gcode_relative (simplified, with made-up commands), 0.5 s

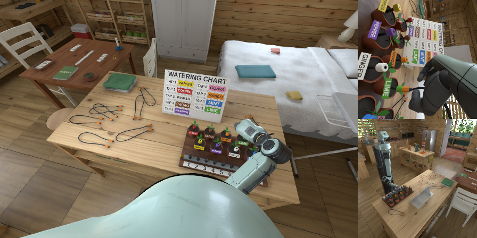R 582 -229 990, 56 -37 -74, 59 81 4, 14, tips 22 33 129, 23 80 130, 8 53 89, -14 49 80. Base. Camera 103 18 1628, 59 15 -79, 25 -97 0

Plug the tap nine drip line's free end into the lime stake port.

G91 G1 X-6.7 Y41.9 Z66.8 A0.0 B0.0 C0.0 S13.5
